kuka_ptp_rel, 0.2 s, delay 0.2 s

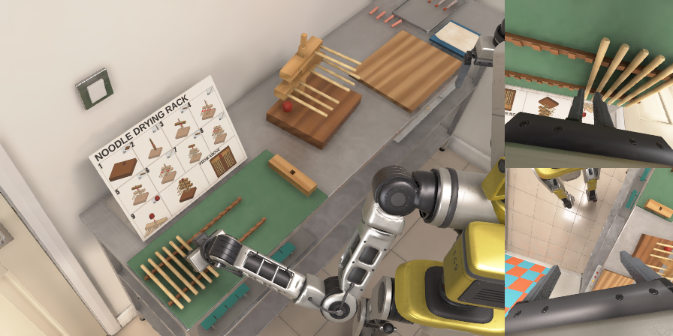R joints 117 5 -68 81 -64 115 -92, 340 29 445, 0 0 -100, 0 100 0, 110. L joints -34 11 94 102 50 -79 -24, -10 671 63, 33 48 -82, -82 57 0, 17. Torso joints 477. Base. Camera -570 427 1253, 58 10 -81, 17 -99 0

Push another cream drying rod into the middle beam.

L: PTP_REL {A1 0.75, A2 -0.55, A3 -1.01, A4 -1.60, A5 -0.53, A6 1.74, A7 -1.16}
